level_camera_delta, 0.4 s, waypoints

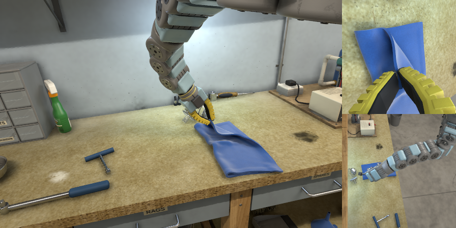R 111 374 702, 52 85 11, 78 -53 34, 0. Base. Camera 444, -4 43 90, 100 8 0

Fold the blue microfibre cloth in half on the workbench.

R514496516489487521500 B500500500
